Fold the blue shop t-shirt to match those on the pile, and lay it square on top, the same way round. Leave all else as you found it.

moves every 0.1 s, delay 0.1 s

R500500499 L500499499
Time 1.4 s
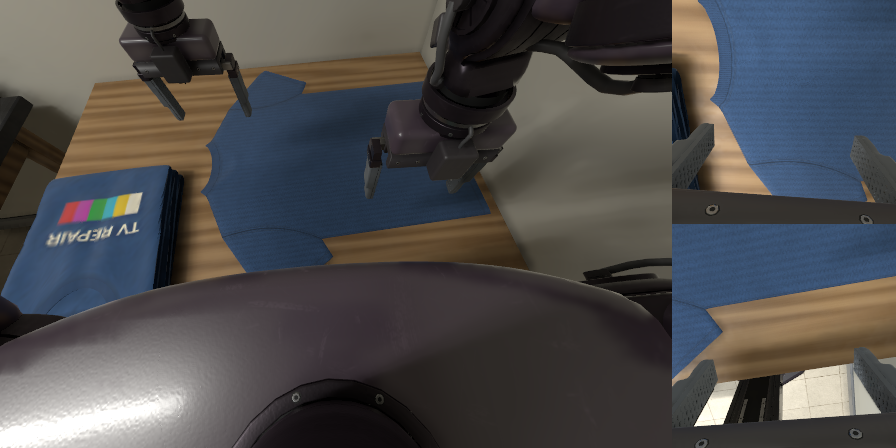C566 R528570294500600500600500507110e595483251 L446574337500600500600500507110e402501276 E496566

E510498
R500499499 E534494
E567488
E598483
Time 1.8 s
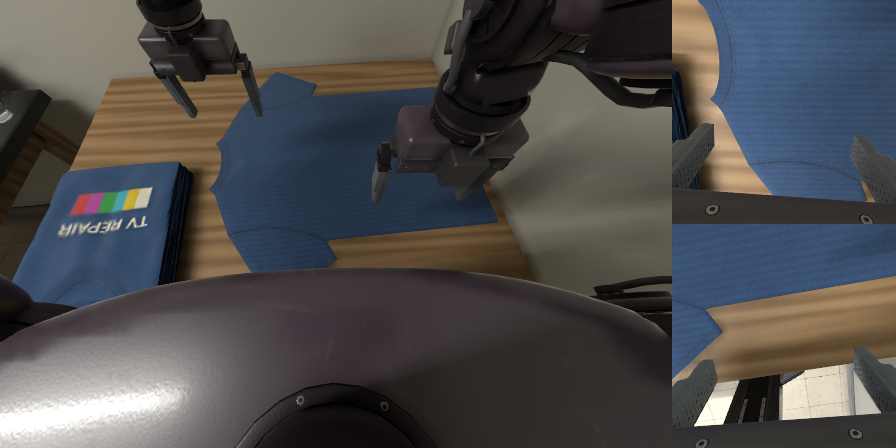C565 R532570292500600500600500500110e596483243 L454574340500600500600500500110e406501284 E500565

E619479
E624478
E612480
E584485
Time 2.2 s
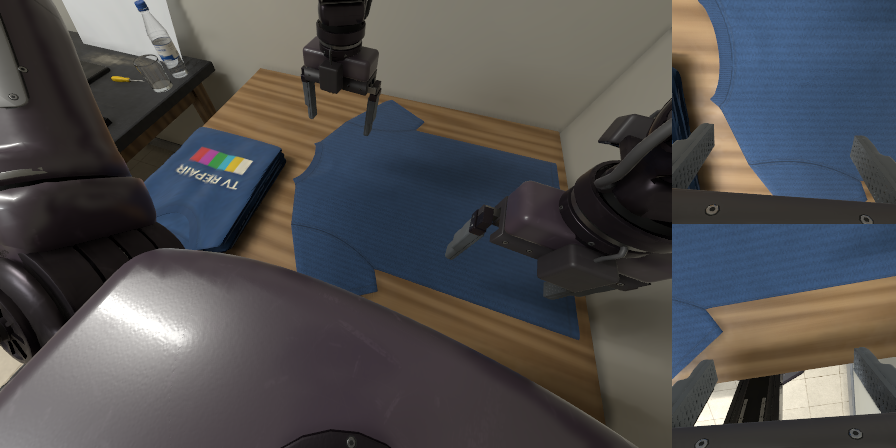C560 R556572268500600500588500452110e588484195 L510576349500600500588500452110e441502322 E529560

hold
hold
hold
hold
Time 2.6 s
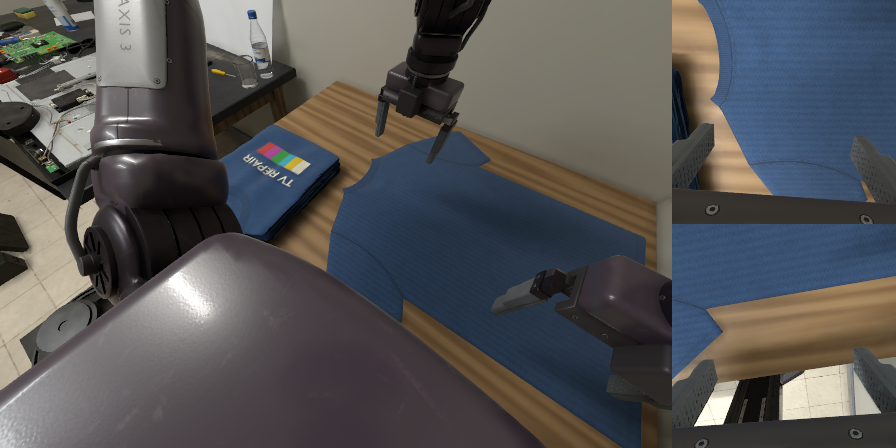C558 R562573255500600500575500434110e577485176 L535576343500600500575500434110e462503332 E542558

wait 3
E498500
E484499
E460499
E430498
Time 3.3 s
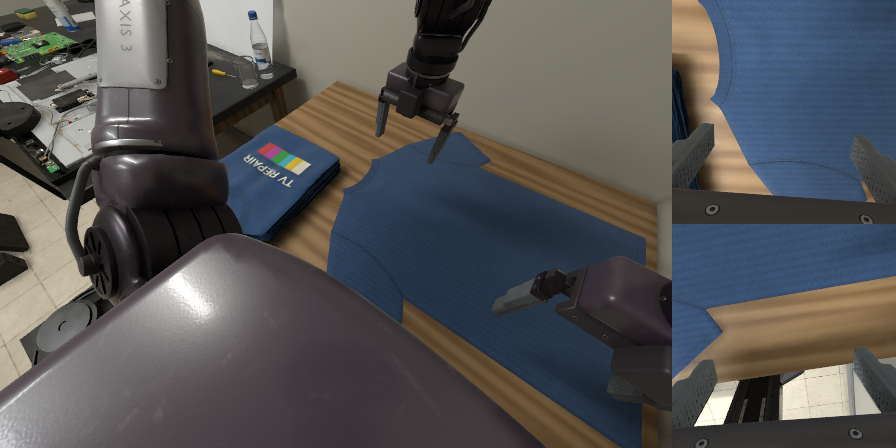C558 R562573256500600500576500435110e578485177 L534576343500600500576500435110e461503332 E541558

E400497
E375496
E355495
E343495
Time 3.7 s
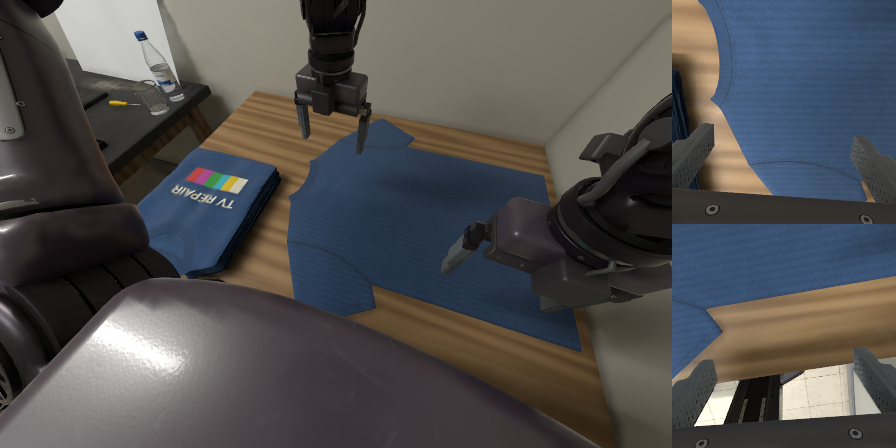C557 R549573276500600500595500467110e593485210 L490577348500600500595500467110e427503310 E519557

E338495
E340495
E351496
E368496
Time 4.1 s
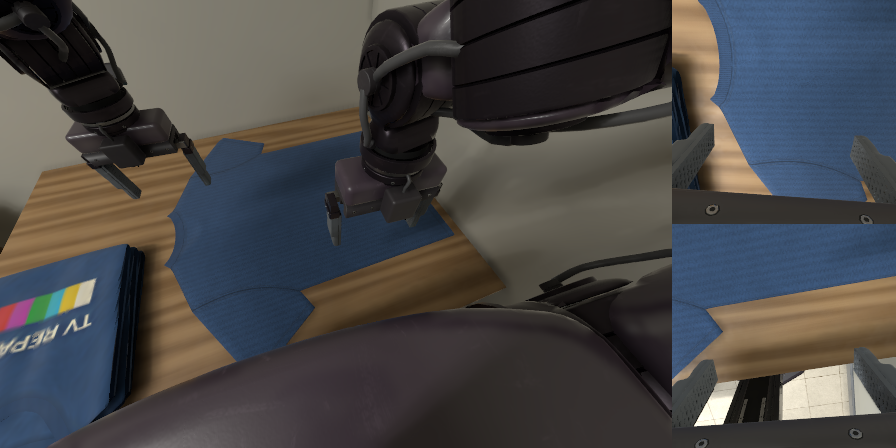C556 R510573296500600500593500536110e586485274 L419577314500600500593500536110e395504244 E479556

E392497
E420497
E452498
hold
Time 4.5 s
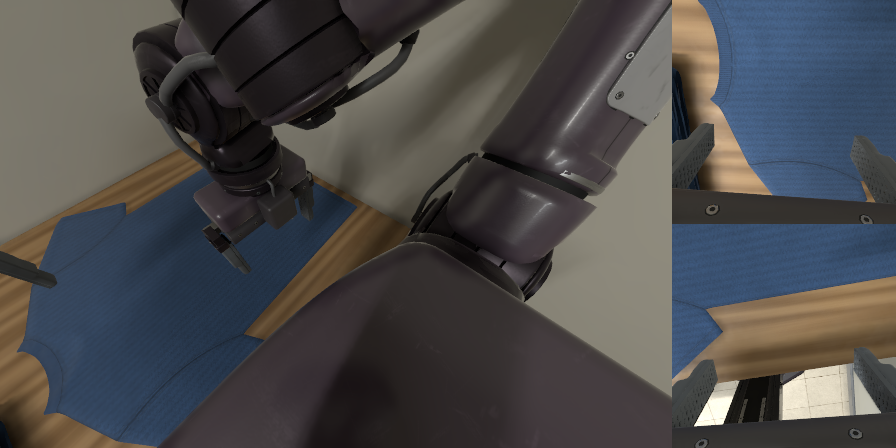C555 R477573292500600500564500577110e555486310 L390577262500600500564500577110e403504189 E450555

hold
hold
hold
hold
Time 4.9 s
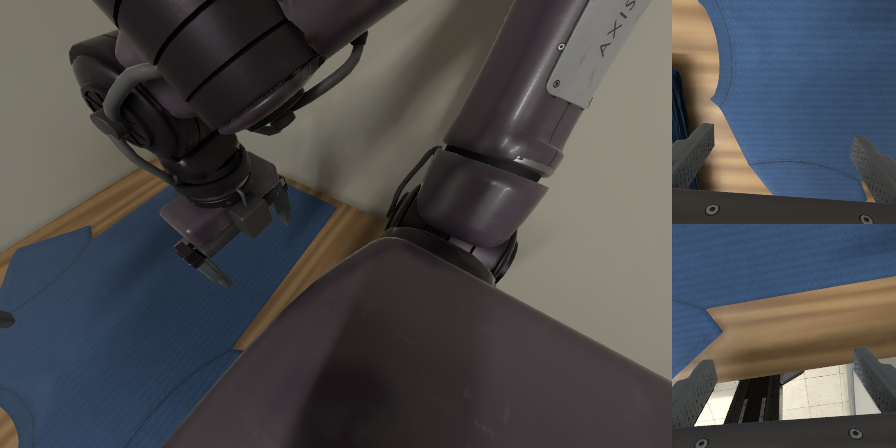C555 R472574290500600500557500582110e548486314 L388577253500600500557500582110e407504182 E445555

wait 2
B494504501
B483512503
B471521505
B461528507
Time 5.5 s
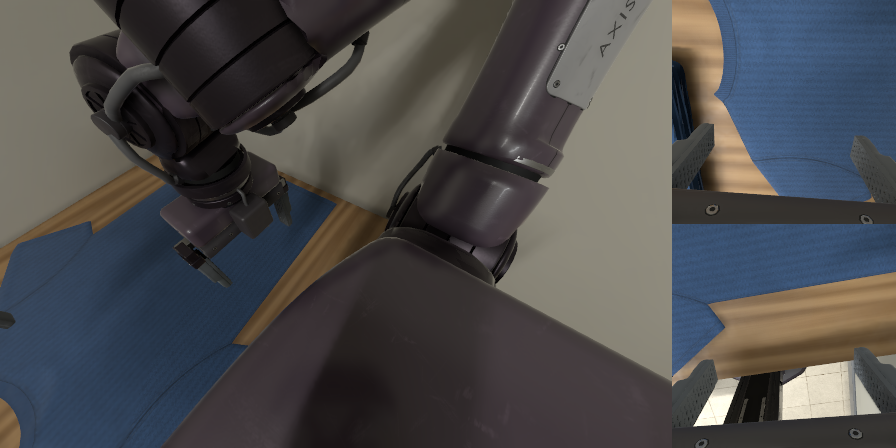C555 R473574289500600499557501582110e549486314 L388578252500600499557501582110e407504181 E445555

B454532508
B453532508
B457530507
B465525506
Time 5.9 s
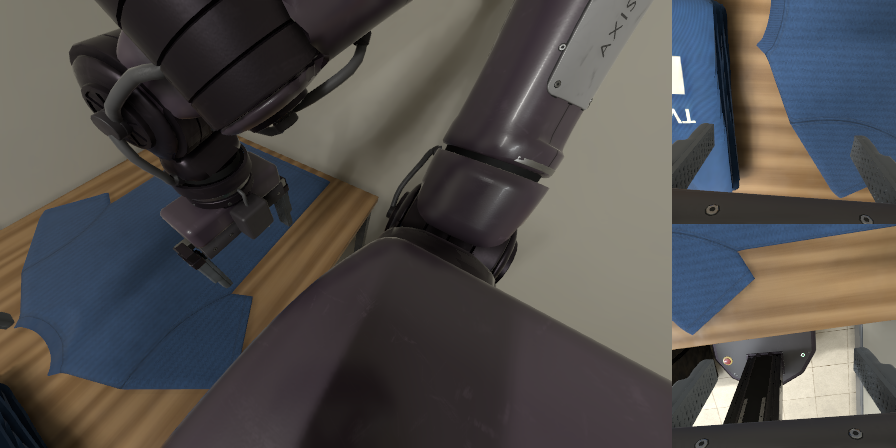C555 R472573290500600500557500582110e548486318 L388577253500600500557500582110e405504185 E445555

B475518504
B487509502
hold
B500500500
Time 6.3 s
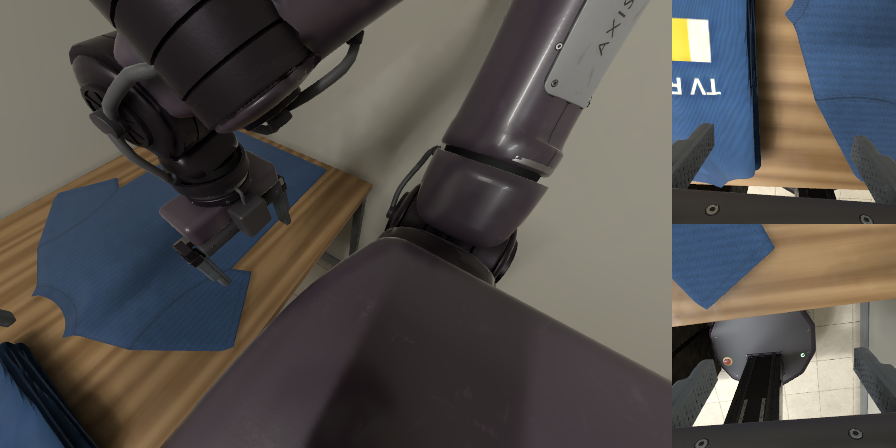C555 R472573291500600500557500582110e547486316 L387578254500600500557500582110e406504184 E445555

B499501500
B498502501
B496502501
B495503501
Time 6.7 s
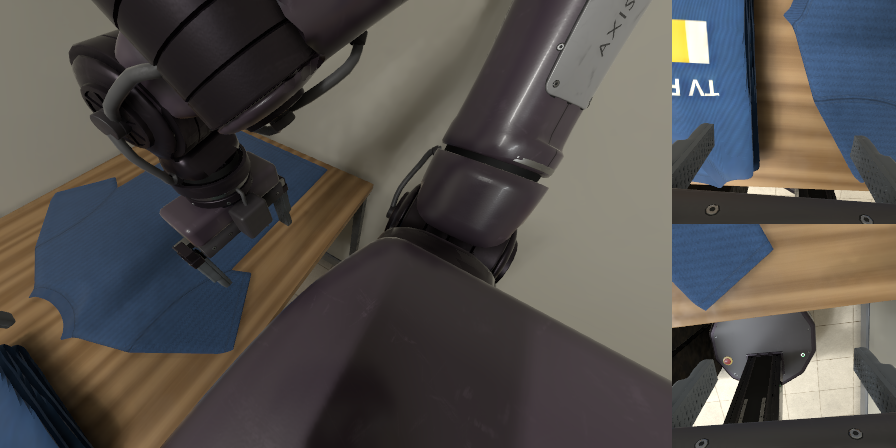C555 R472574290500600499557500582110e548486314 L388577253500600500557500582110e407504181 E445555

B495504501
B495504501
B494504501
B493505501
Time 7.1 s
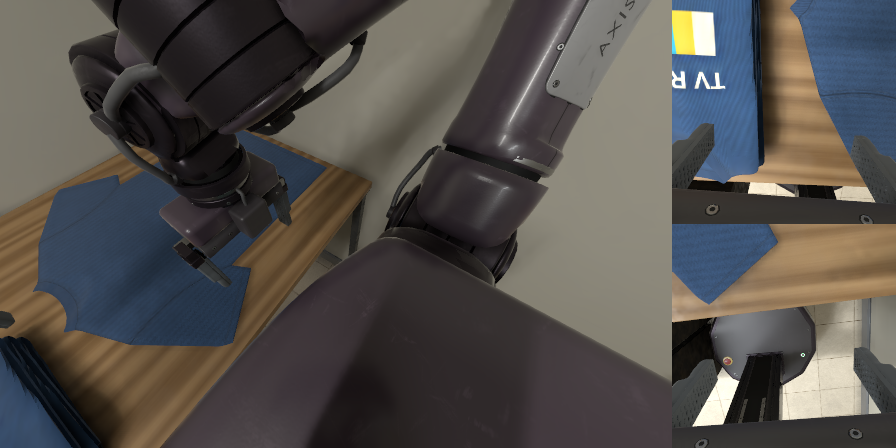C555 R472574290500600500557500582110e548486315 L387577253500600500557500582110e407504182 E445555

L502499499 B493505501
B492506501
B492506501
B492506502
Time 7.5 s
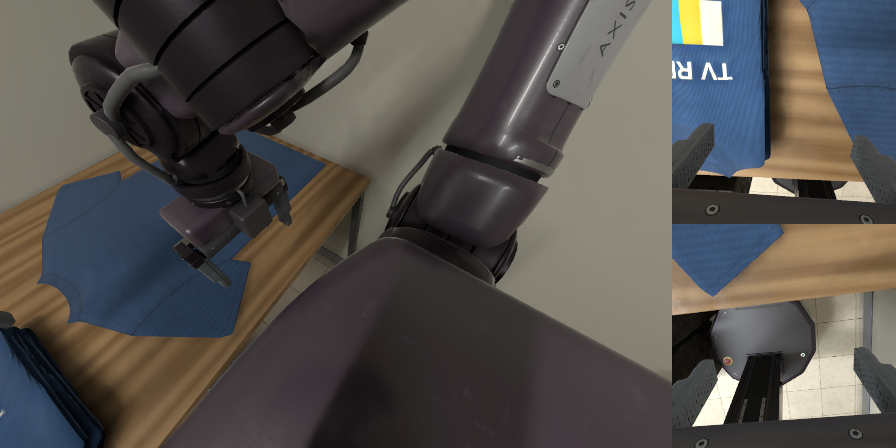C555 R472574290500600500557500582110e548486315 L388577253500600500557500582110e406504182 E445555

B492506502
B491506501
B491506501
B491506502
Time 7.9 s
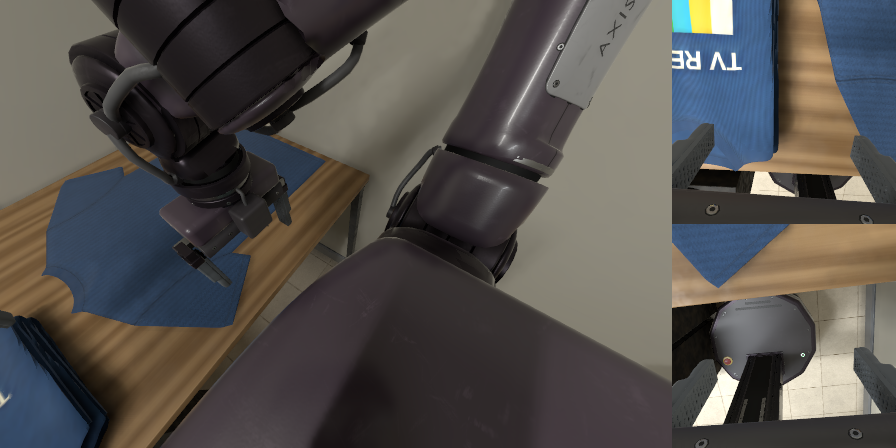C555 R472574290500600500557500582110e548486315 L388578253500600500557500582110e407504182 E445555

B492506502
B492506501
B492505501
B492505501
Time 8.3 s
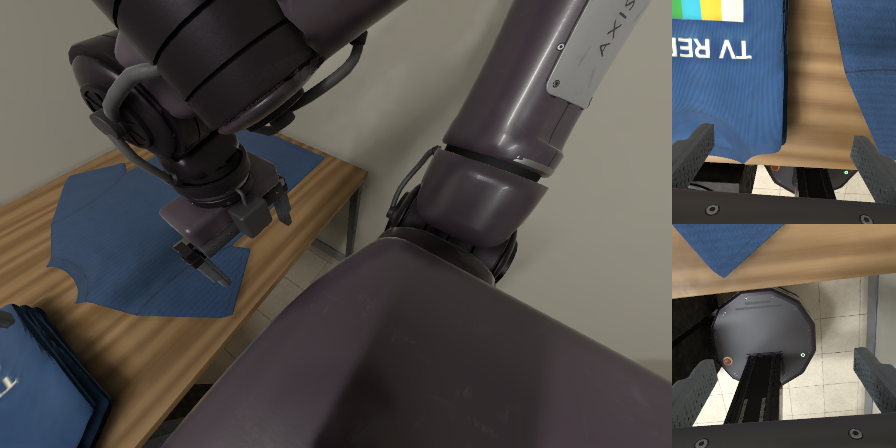C555 R472574290500600500557500582110e548486315 L388577253500600500557500582110e406504182 E445555

B493505501
B493505501
B494504502
B495504501
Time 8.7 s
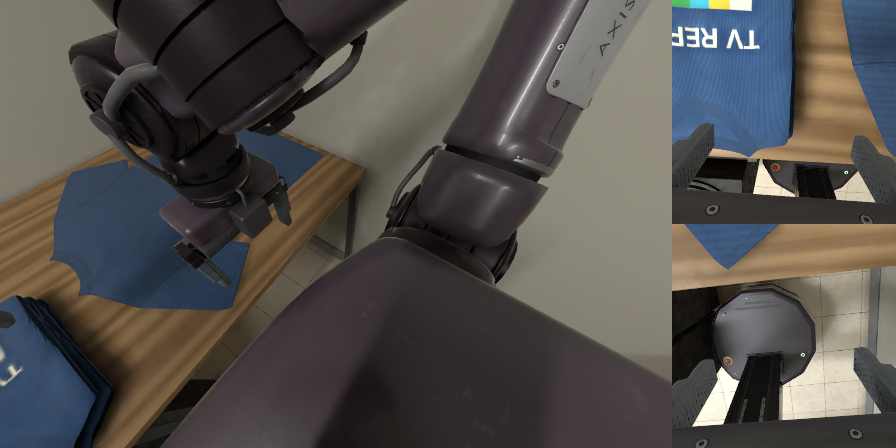C555 R472574290500600500557500582110e548486315 L388577253500600500557500582110e406504182 E445555

B496503501
B496503501
B497502501
B497502500
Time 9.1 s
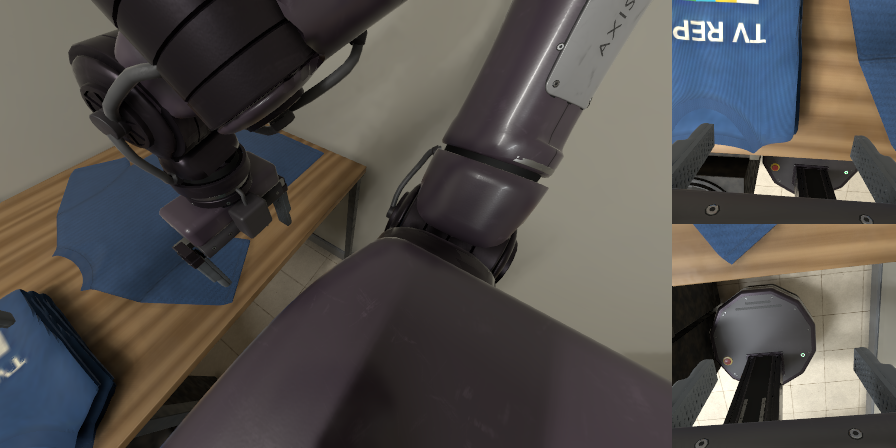C555 R472574290500600500557500582110e548486314 L388577253500600500557500582110e407504182 E445555

hold
hold
hold
hold
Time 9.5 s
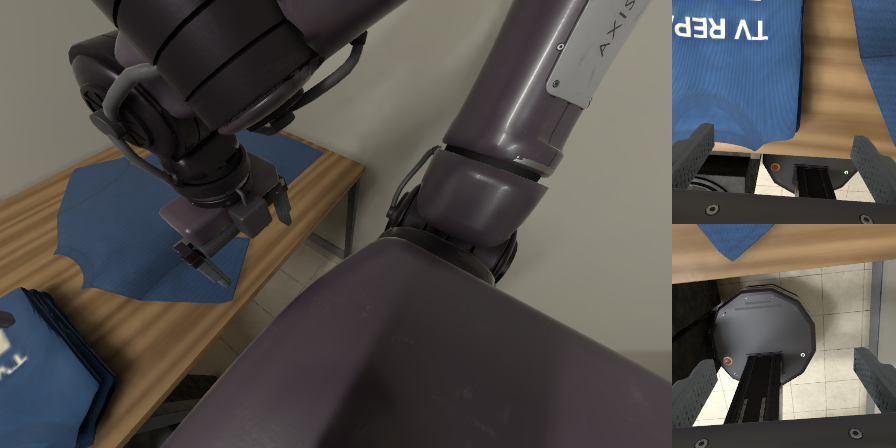C555 R472573290500600500557500582110e548486314 L388577253500600500557500582110e407504182 E445555

B499501500
hold
B498501500
B498502501
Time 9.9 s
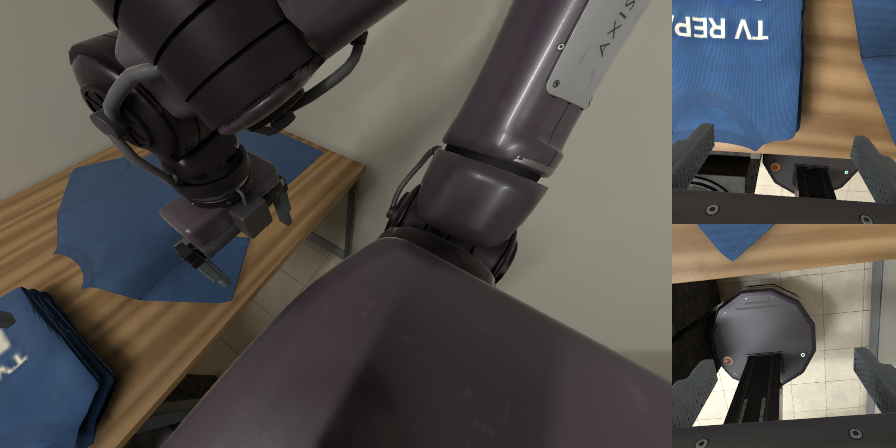C555 R472573290500600500557500582110e548486314 L388577253500600500557500582110e407504182 E445555

B497502501
B497502500
B497502500
B497502501
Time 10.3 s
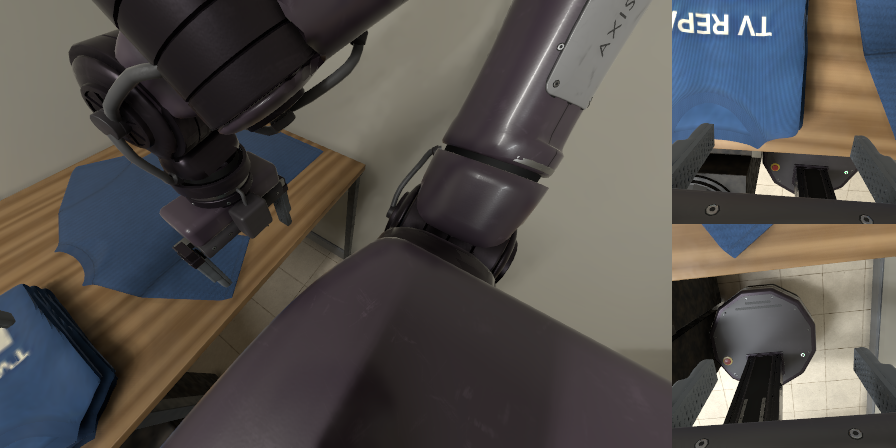C555 R472573290500600500557500582110e548486315 L388577253500600500557500582110e407504182 E445555

B497502501
B496503500
B496503500
B496503501
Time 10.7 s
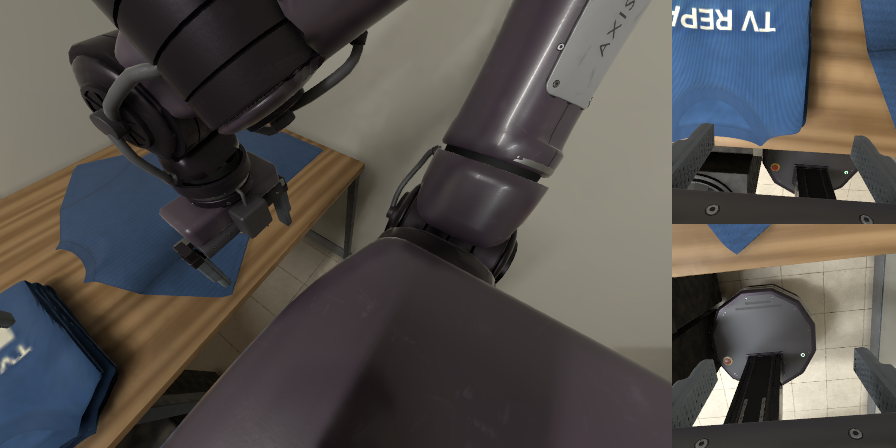C555 R472574290500600500557500582110e548486314 L388577253500600500557500582110e407504182 E445555

B496503501
B496503501
B496503501
B495503501
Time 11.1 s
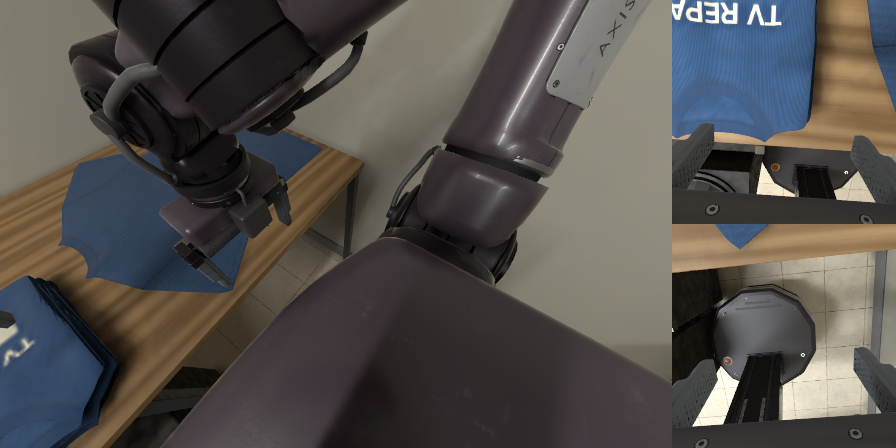C555 R472573290500600500557500582110e548486315 L388577253500600500557500582110e407504182 E445555

B495503501
B501500500
hold
hold
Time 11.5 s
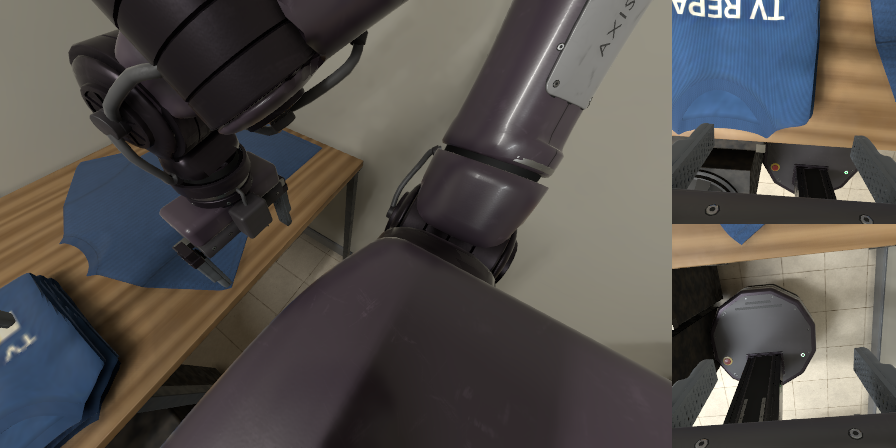C555 R472573290500600500557500582110e548486315 L387577253500600500557500582110e406504182 E445555

hold
hold
hold
hold
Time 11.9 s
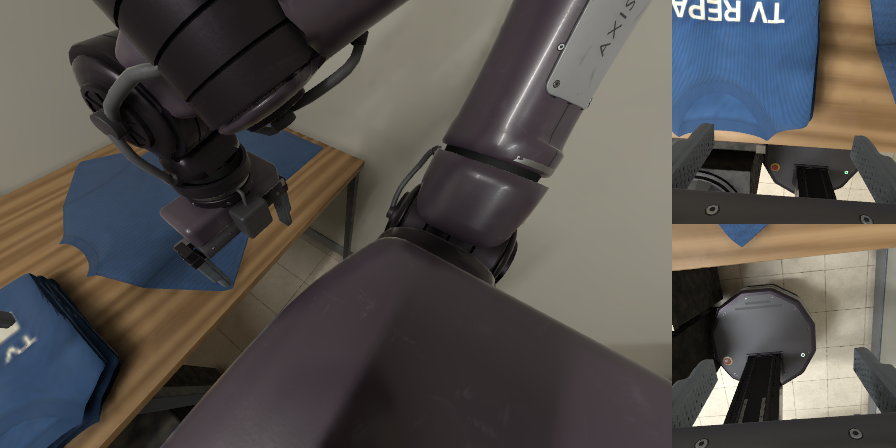C555 R472573290500600500557500582110e549486314 L388578253500600500557500582110e407504181 E445555

hold
hold
hold
hold
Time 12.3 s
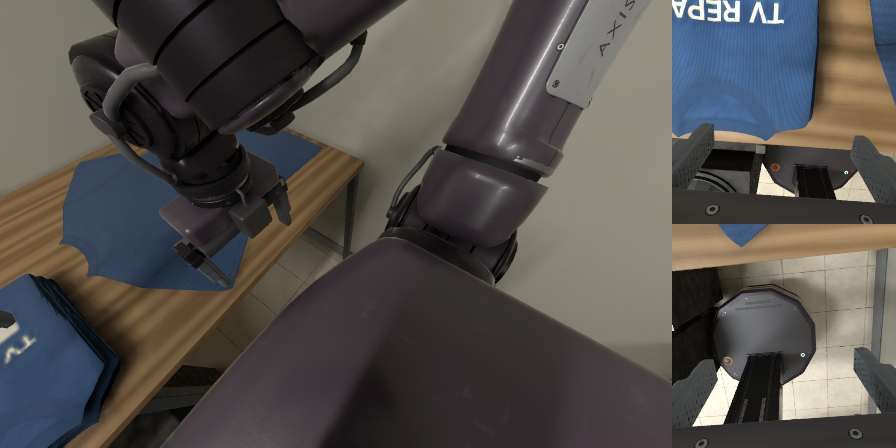C555 R472574290500600500557500582110e548486314 L388578253500600500557500582110e407504181 E445555

hold
hold
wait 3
B501499500
B503498499
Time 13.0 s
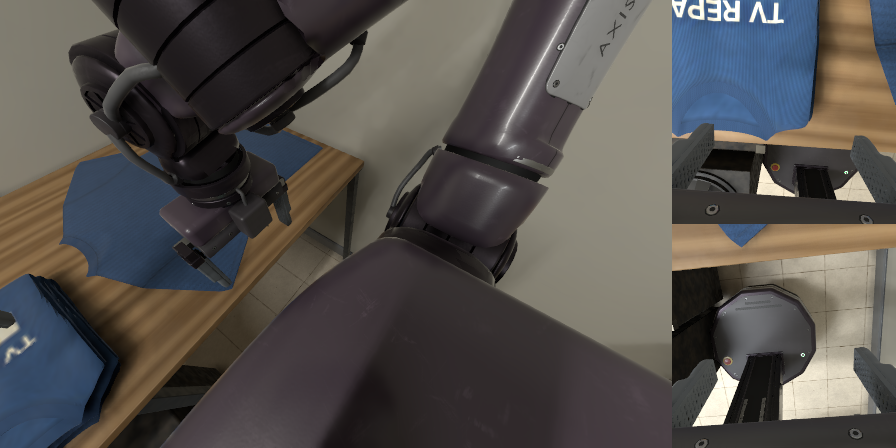C555 R472573290500600500557500582110e548486314 L388577253500600500557500582110e407504182 E445555

B505497499
B504497499
L501499500 B499501500
R502496499e499496500 L502495499e500497501
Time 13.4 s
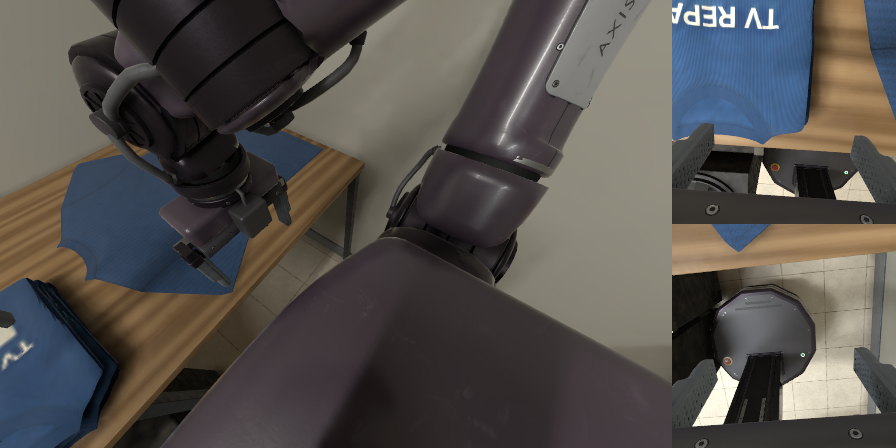C555 R472574290500600499557500582110e548486314 L388578253500600500557500582110e407504181 E445555

R503489496e498490500 L502489496e500491501
R501484497e497484500 L501485498e499486502
R499481501e497480500 L500482501e499482503
R500477502e499479499 L500477502e501479502
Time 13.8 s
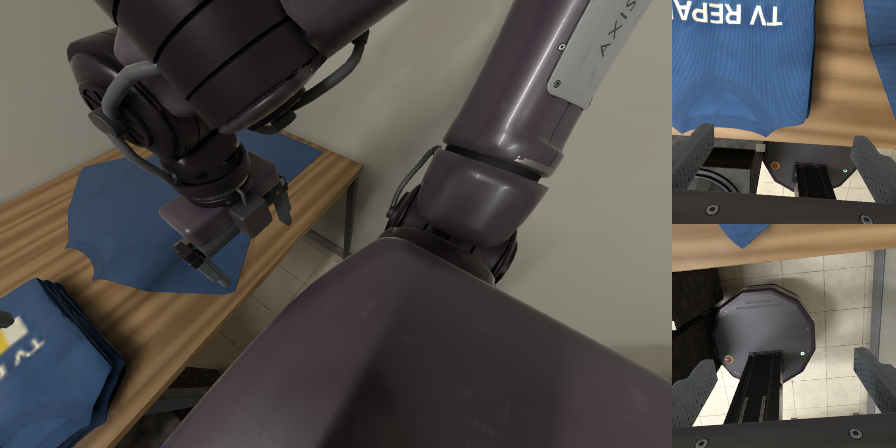C555 R472573290500600500557500582110e548487315 L388577253500600500557500582110e407505182 E445555

R501475500e501479498 L501474500e501478502
R502477498e500479499 L502476498e500479502
R502478498e498479499 L502478498e500479502
R501480499e497479500 L501480499e499480502
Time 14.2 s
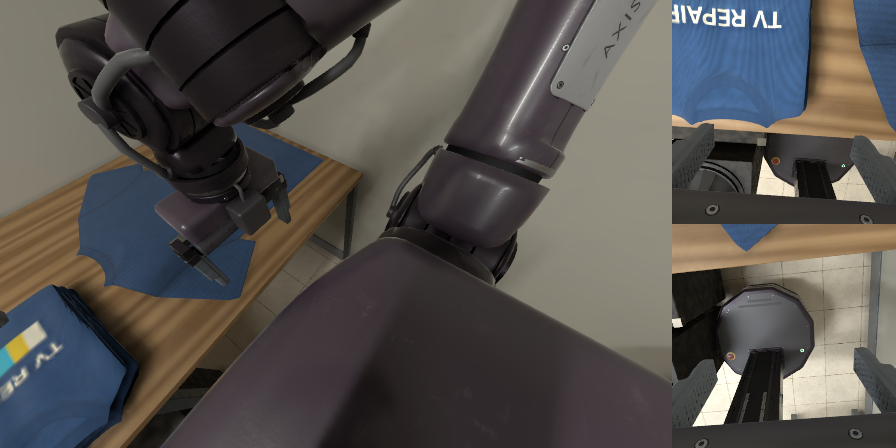C555 R472572290500600500557500582110e549486314 L388576253500600500557500582110e407504181 E445555

R500480500e497479500 L500480500e499480502
R501480500e498479500 L500479500e499480502
R501479500e499479500 L501478500e500479502
R502480499e498479500 L502480499e499480502
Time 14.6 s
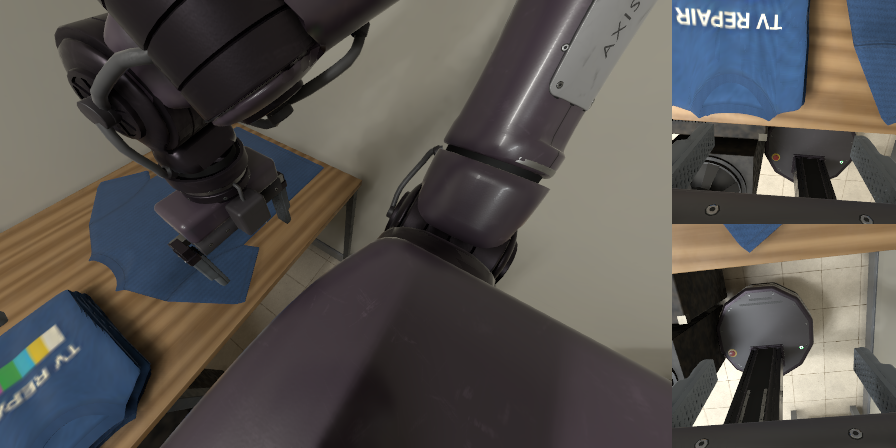C555 R472572290500600500557500582110e549487314 L388576253500600500557500582110e407505181 E445555

R502478499e498479500 L502479499e499480502
R501479499e498479500 L501479499e499480502
R500480500e497479500 L501480500e500480502
R501480500e497479500 L501480500e500480502
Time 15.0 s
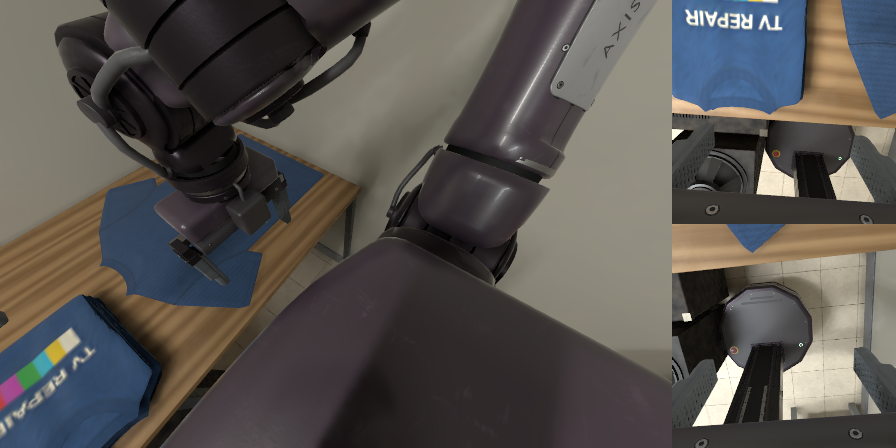C555 R472572290500600500557500582110e549486314 L388576253500600500557500582110e407504182 E445555

R501479499e498479500 L501479499e500480502
R502480499e498479500 L501480499e499481502
R501481499e497479500 L501481499e499481502
R501484499e496479501 L501484499e499482502
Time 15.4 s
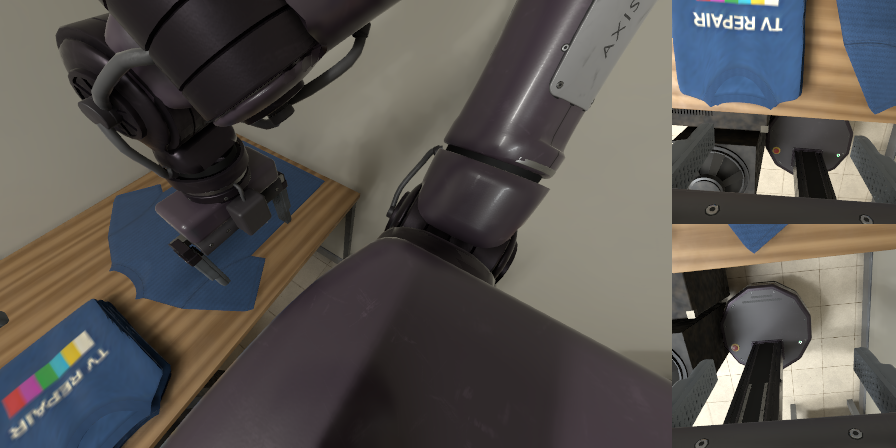C555 R472572290500600500557500582110e549487314 L388576253500600500557500582110e407505181 E445555

R501489500e495483501 L501488500e498486501
R501495500e496491501 Le498493502
hold
L501499499
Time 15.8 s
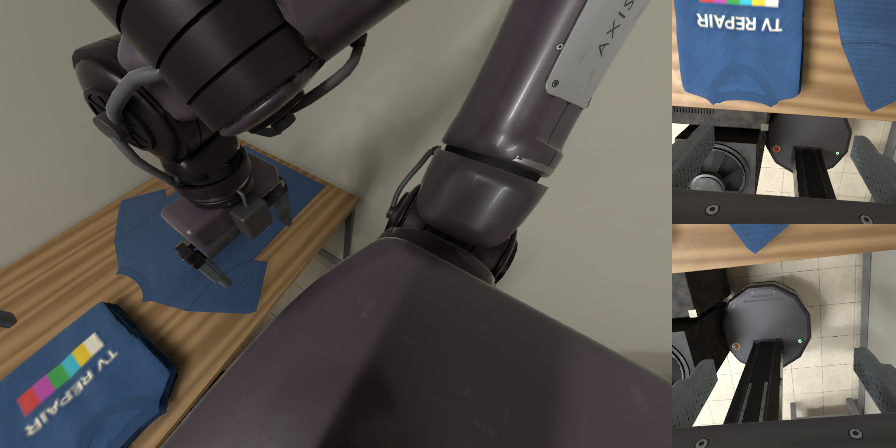C555 R472574290500600500557500582110e548486314 L388578253500600500557500582110e407504182 E445555

hold
hold
E501500
E513501
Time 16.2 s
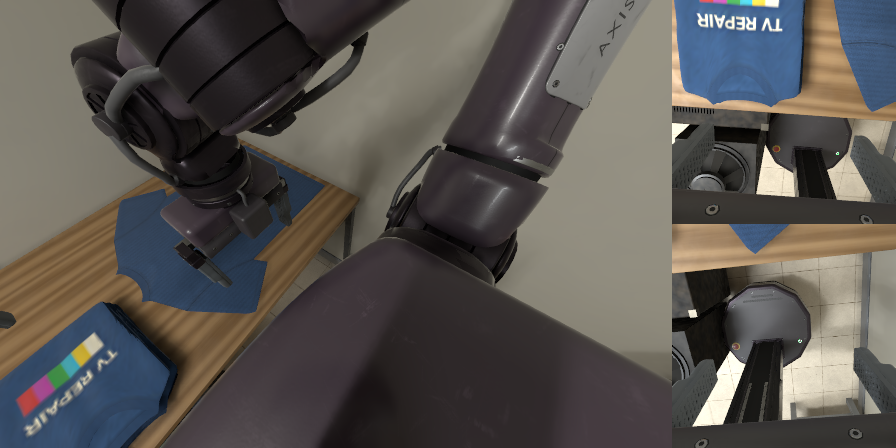C555 R472574290500600500557500582110e548486314 L388578253500600500557500582110e407504181 E445555

E539501
E572502
R501499499 E604502
E626502
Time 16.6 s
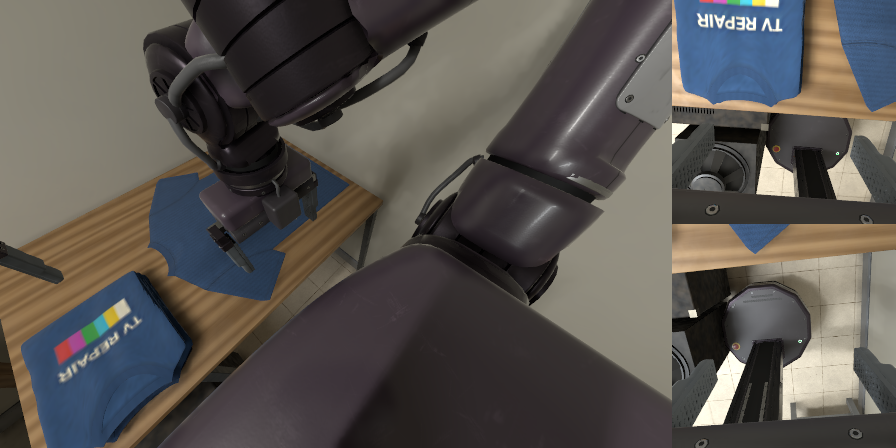C555 R484574294500600500572500569110e563486304 L394577275500600500572500569110e399504201 E456555

E634502
E628502
E608502
E576502
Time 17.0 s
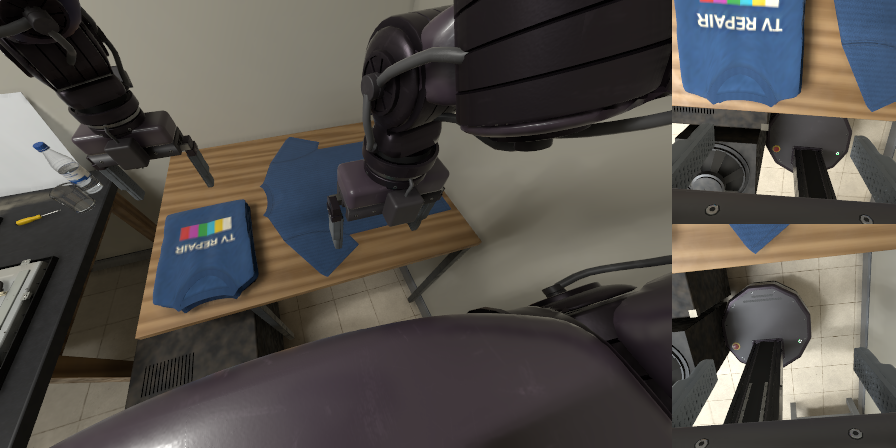C556 R520573294500600500598500520110e592486259 L433577326500600500598500520110e398504260 E488556

hold
hold
hold
hold
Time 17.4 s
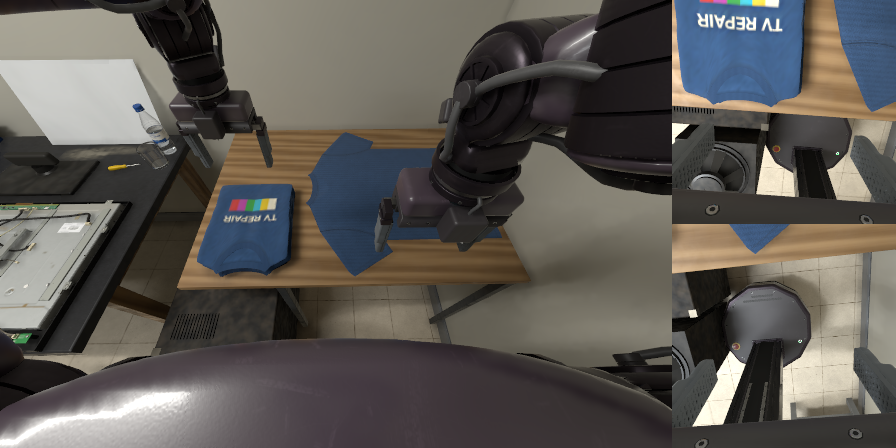C556 R532573289500600500600500500110e596485241 L453577337500600500600500500110e405504280 E500556

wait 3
E506499
E525496
E555491
E588486
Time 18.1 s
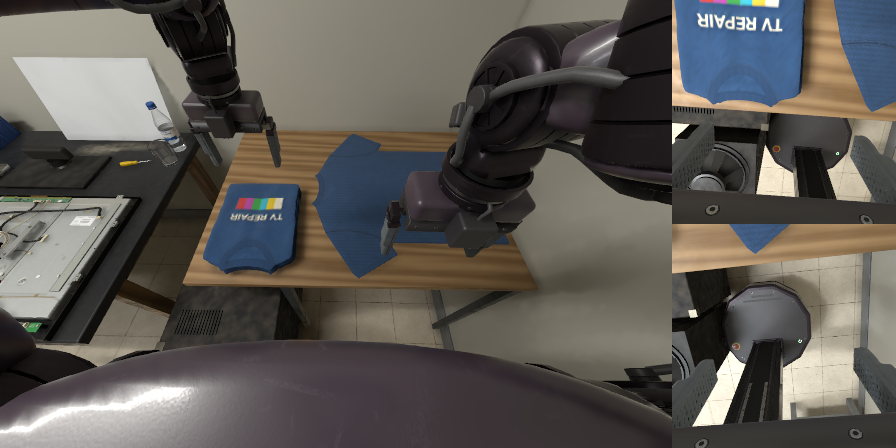C556 R535573287500600500600500494110e596486235 L459577340500600500600500494110e408504286 E503556

E617481
E637478
E647477
E645477
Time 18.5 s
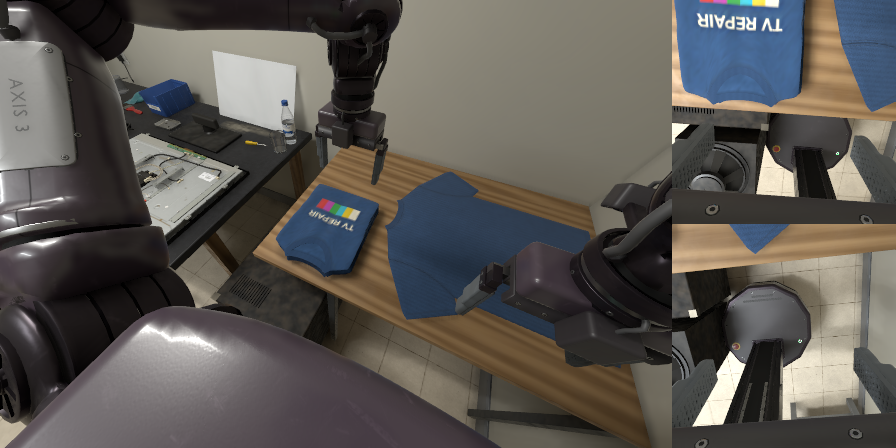C551 R557575263500600500585500447110e585487187 L517579345500600500585500447110e446506323 E532551

E632480
E608483
L499499499 E576488
hold
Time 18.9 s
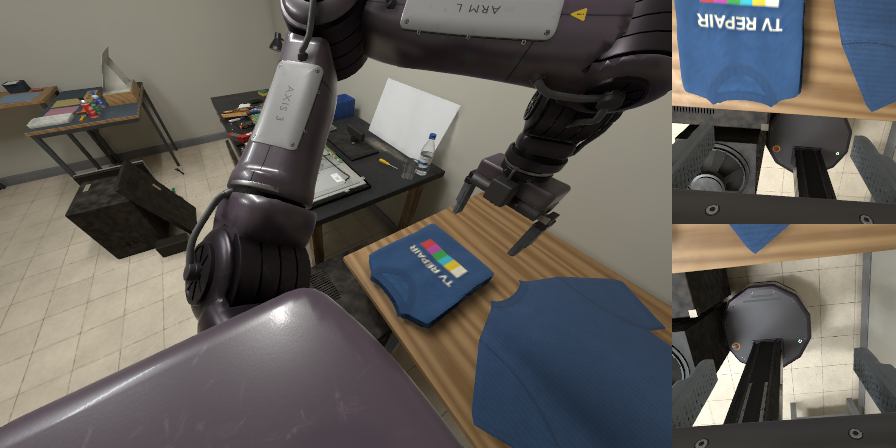C546 R566577227500600500544500410110e550489148 L575581318500600500544500410110e503507337 E564546

hold
hold
hold
hold
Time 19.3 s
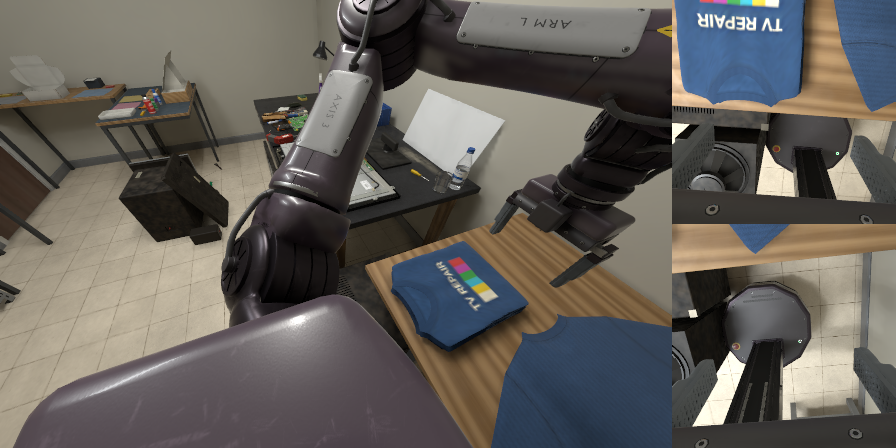C545 R565577220500600500534500406110e541489144 L583581310500600500534500406110e514508336 E570545

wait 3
L500501499500501500500
L502504498500503499500
L504507496501505498500
L506510495501508497500e507507502
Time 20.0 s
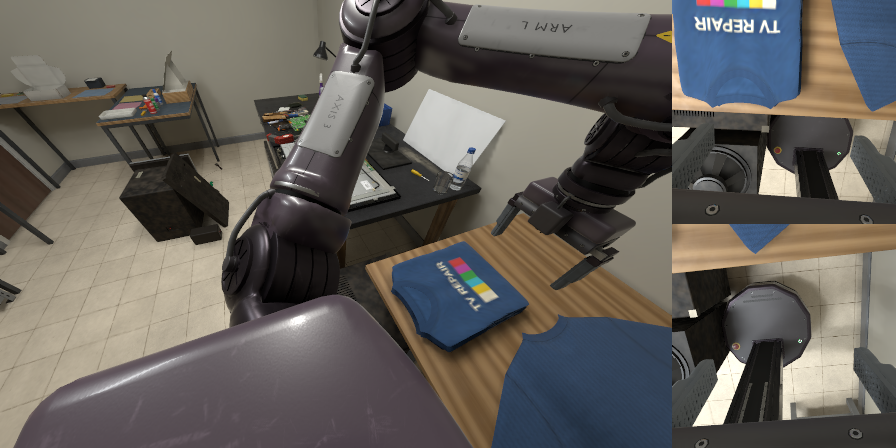C545 R565577220500600500534500406110e541489144 L584582310501600500531500405110e514508336 E570545

L508513493501510496500e509511504
L511516491501512496500e510513504
L513519488501514495500e511514504
L515521485501516493500e511516506
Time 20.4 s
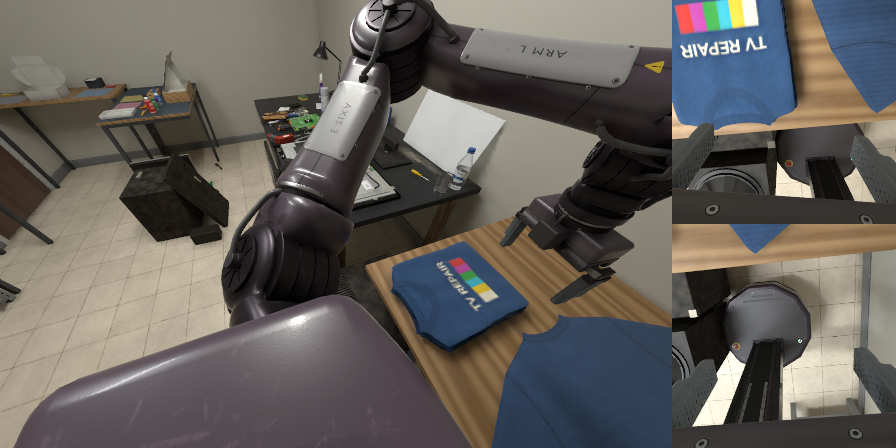C545 R565577220500600500534500406110e541489144 L589589307506600501515500401110e517512337 E570545

L516522482500517491500e511519507
L517523479500518490500e511522507
L518523475500519489500e511525507
L519522471499519487500e511526506
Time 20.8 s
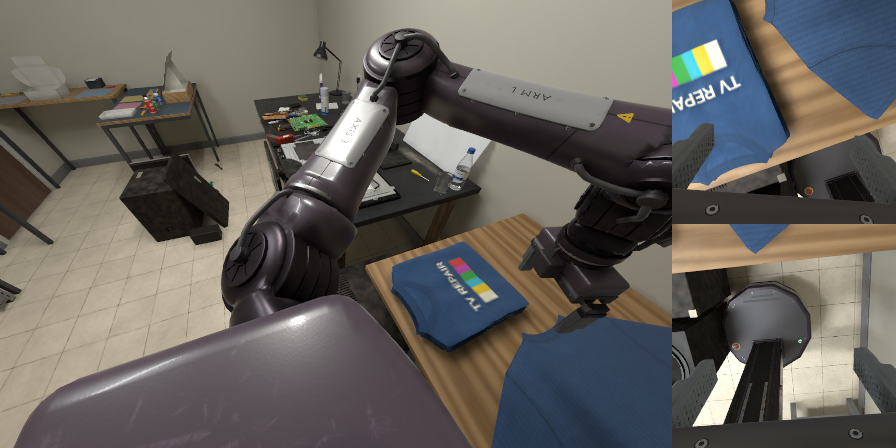C545 R565577220500600500534500406110e541489144 L597599298519598498488501401110e522520340 E570545

L519520468499519486500e510529507
L518518465499518484500e509531507
L518514463498516482500e507533507
L517509463497515481500e505536507
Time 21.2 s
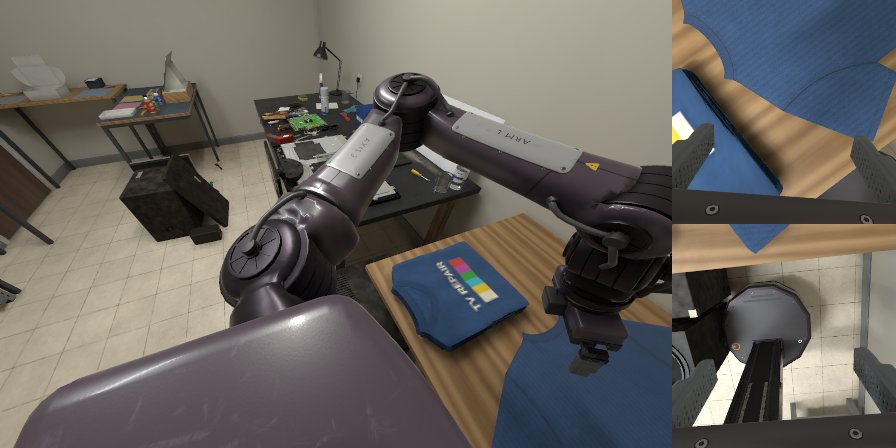C545 R565577220500600500534500406110e541489144 L605608284539592489461505408110e526532343 E570545

L515505464497512480500e502538507
L514500467498509479500e502541505
L512495471498506479500e498541505
L510491477498502479500e495539505
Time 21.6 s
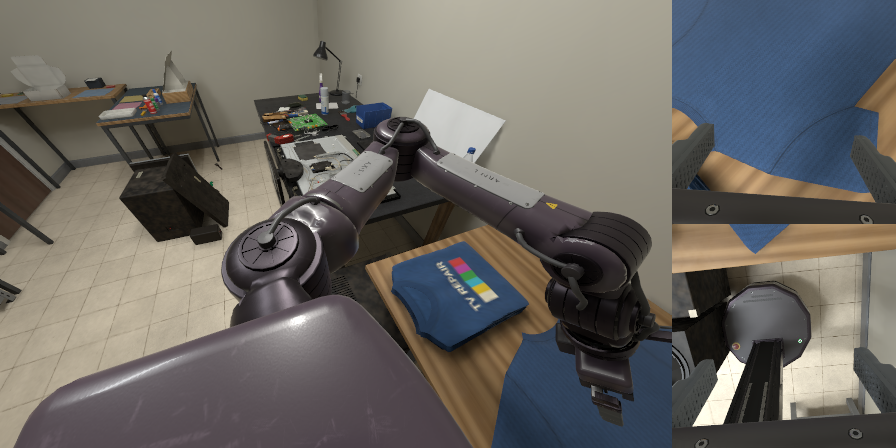C545 R565577220500600500534500406110e541489144 L613610269561576478449516415110e528548345 E570545

L508488485499498479500e492539502
L505485493500494481500e490542501
L502484502500490484500e488541500
L499487508499487487500e486540498
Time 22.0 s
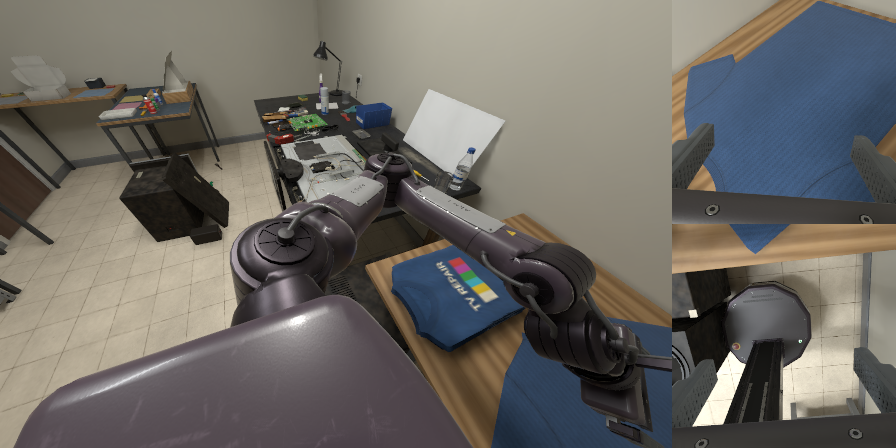C545 R565577220500600500534500406110e541489144 L616604264581555481461529413110e525566346 E570545

L497488512497485490500e485538496
L495491514494482493500e486538493
L493495514490480496500e487537490
L491499513486479499500e487537486
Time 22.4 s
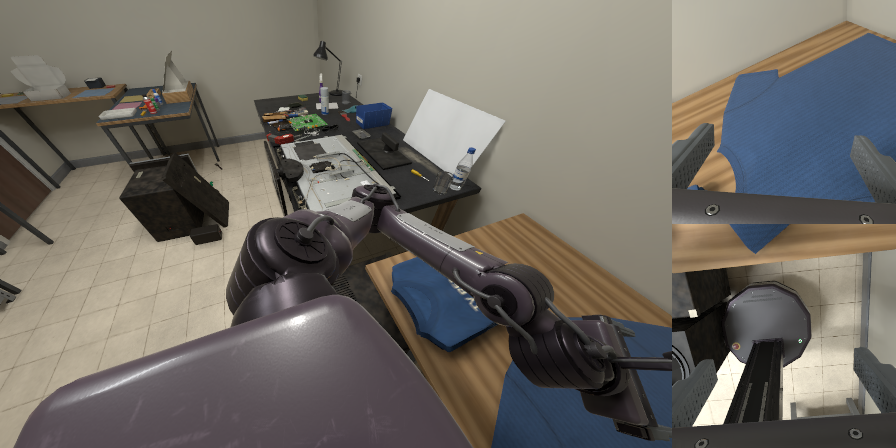C545 R565577220500600500534500406110e541489144 L615600269590543500487526404110e519583344 E570545

L490503512483479501500e488535483
L489508513480479503500
L488513514478478505500
L485518515478477507500
